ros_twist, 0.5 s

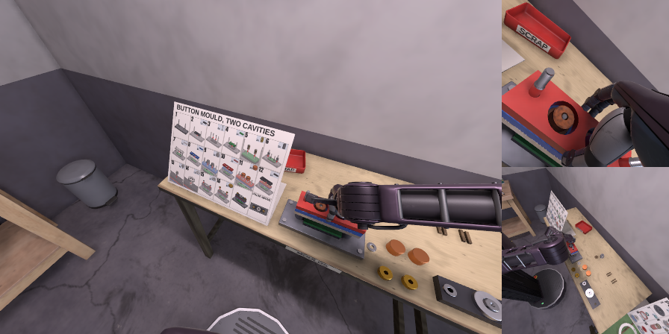R 461 -53 113, 0 0 -100, 100 -1 0, 52, tips 13 8 105, 20 73 105, 5 73 105, -8 35 47, -18 34 43. Base. Camera 124 32 560, 63 30 -72, 43 -90 0

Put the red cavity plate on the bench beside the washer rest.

twist: {linear: {x: 0.000, y: -0.001, z: 0.016}, angular: {x: 0.00, y: 0.00, z: 0.00}}
gripper: {position: 0.038}
thumb: {thumb_x: 0.000, thumb_y: 0.000, thumb_z: 0.000}
index: {index_x: 0.000, index_y: 0.000, index_z: 0.000}
middle: {middle_x: 0.000, middle_y: 0.000, middle_z: 0.000}
ring: {ring_x: 0.000, ring_y: 0.000, ring_z: 0.000}
little: {little_x: 0.000, little_y: 0.000, little_z: 0.000}
cmd_vel: {linear: {x: 0.000, y: 0.000}, angular: {z: 0.000}}
